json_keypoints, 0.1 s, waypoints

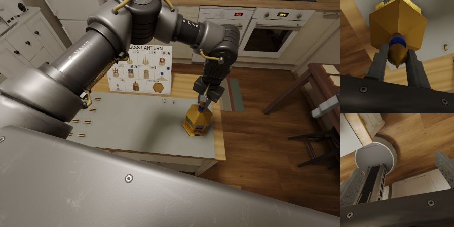R 403 -378 433, 0 0 -100, 0 -100 0, 110. L 502 -35 239, 0 0 -100, 40 92 0, 28. Base. Head 15 59. Camera 115 16 752, 49 13 -86, 26 -97 0
{"right": {"points": [403.2, -378.4, 552.8, 403.2, -313.4, 432.8, 403.1, -443.4, 432.8]}, "left": {"points": [501.0, -34.7, 359.0, 511.2, -13.1, 239.0, 492.0, -57.1, 239.1]}, "base": [0.0, 0.0, 0.000], "head": [0.260, 1.033]}

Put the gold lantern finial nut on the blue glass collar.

{"right": {"points": [403.4, -377.4, 552.8, 403.5, -312.5, 432.8, 403.4, -442.5, 432.8]}, "left": {"points": [501.1, -34.2, 358.0, 505.7, -25.2, 238.1, 497.7, -43.5, 238.0]}, "base": [0.0, 0.0, 0.001], "head": [0.258, 1.033]}
